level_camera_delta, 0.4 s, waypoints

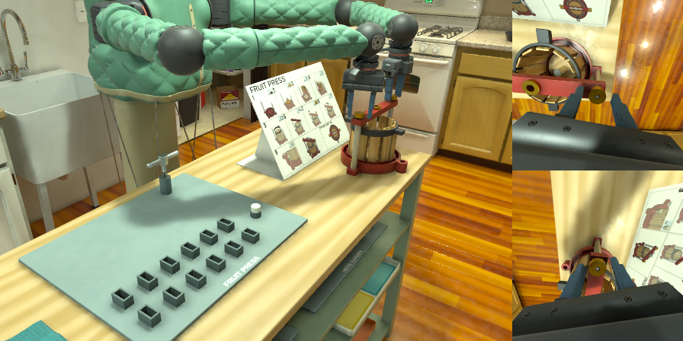R 302 416 1197, 0 100 0, -95 0 31, 46. L 448 414 1370, 0 100 0, 73 0 68, 50. Base. Camera 615, 0 45 89, 100 0 0

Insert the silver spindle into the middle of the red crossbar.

R497470498500501500500 L502468502500500500500 B500500500
